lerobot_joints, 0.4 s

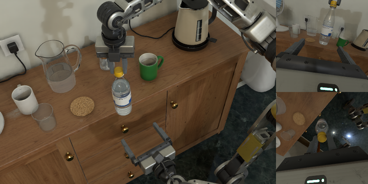R joints -36 137 23 74 -49 82 128, 481 -412 290, -1 -1 -100, -84 54 0, 30. L joints 54 -10 -64 42 -37 43 -102, 500 -248 137, 3 -100 0, -100 -3 0, 110. Torso joints 405. Camera 737 229 1008, -28 -57 -77, -87 49 -4
{"right_j1.pos": -35.9, "right_j2.pos": 136.6, "right_j3.pos": 23.5, "right_j4.pos": 74.0, "right_j5.pos": -49.1, "right_j6.pos": 82.2, "right_j7.pos": 127.6, "right_grip.pos": 27, "left_j1.pos": 53.7, "left_j2.pos": -9.5, "left_j3.pos": -64.3, "left_j4.pos": 41.9, "left_j5.pos": -37.3, "left_j6.pos": 42.8, "left_j7.pos": -102.3, "left_grip.pos": 100, "t1.pos": 404.7}

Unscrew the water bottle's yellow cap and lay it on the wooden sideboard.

{"right_j1.pos": -41.9, "right_j2.pos": 140.9, "right_j3.pos": 39.8, "right_j4.pos": 75.8, "right_j5.pos": -52.1, "right_j6.pos": 86.4, "right_j7.pos": 141.6, "right_grip.pos": 19, "left_j1.pos": 53.7, "left_j2.pos": -9.4, "left_j3.pos": -64.4, "left_j4.pos": 42.2, "left_j5.pos": -37.4, "left_j6.pos": 42.6, "left_j7.pos": -102.1, "left_grip.pos": 100, "t1.pos": 404.0}
